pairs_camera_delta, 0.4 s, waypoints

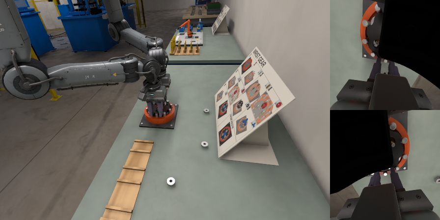R -38 12 736, 9 82 57, 98 3 -20, 31. L -16 -60 836, 10 80 60, -98 -3 20, 24. Base. Camera 506, -7 -80 -59

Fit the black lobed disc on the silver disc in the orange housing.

R: position x=+2 y=-2 z=+5 rotation rx=+1.0 ry=+0.2 rz=-0.4 grip=-1 | L: position x=+0 y=+4 z=-4 rotation rx=-1.0 ry=+0.2 rz=+0.2 | base forward=+0 left=+0 turn_left=+0.0
